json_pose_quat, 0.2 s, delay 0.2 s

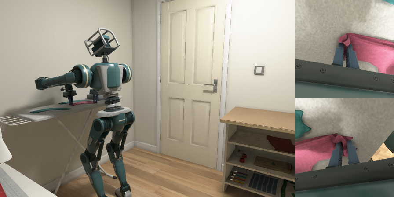R 336 -95 895, 9 6 -99, -76 -64 -10, 14. L 420 111 894, 1 -9 -100, 10 -99 9, 8. Base. Camera -1372 1056 1286, 65 -74 -18, -75 -66 0
{"right": {"position": [0.336, -0.095, 0.895], "rotation": [0.046, -0.905, 0.422, -0.026], "gripper": 0.014}, "left": {"position": [0.420, 0.111, 0.894], "rotation": [0.045, 0.998, 0.051, 0.001], "gripper": 0.008}, "base": [0.000, 0.000, 0.000]}

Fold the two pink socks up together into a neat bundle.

{"right": {"position": [0.341, -0.091, 0.893], "gripper": 0.007}, "left": {"position": [0.420, 0.105, 0.892], "rotation": [0.046, 0.998, 0.051, 0.003], "gripper": 0.005}}
